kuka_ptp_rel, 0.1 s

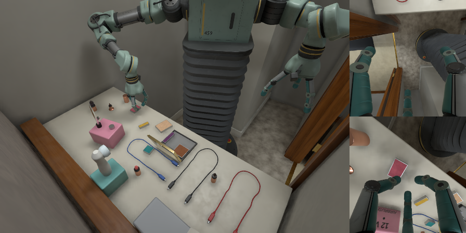R joints 44 79 -78 131 -144 84 145, 282 -372 55, 0 0 -100, 39 92 0, 36, tips 0 -26 147, 22 13 147, -23 13 146. L joints 81 61 -71 133 -130 126 -63, 359 274 260, 0 0 -100, 0 -100 0, 142, tips 0 82 147, 71 -41 147, -71 -41 147. Torso joints 439. Base. Camera 950 4 652, -71 -18 -68, -22 97 -3

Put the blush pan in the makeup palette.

R: PTP_REL {A1 -0.15, A2 0.17, A3 -0.01, A4 -0.10, A5 0.10, A6 -0.33, A7 -0.06}
R: GRIP(35.8)
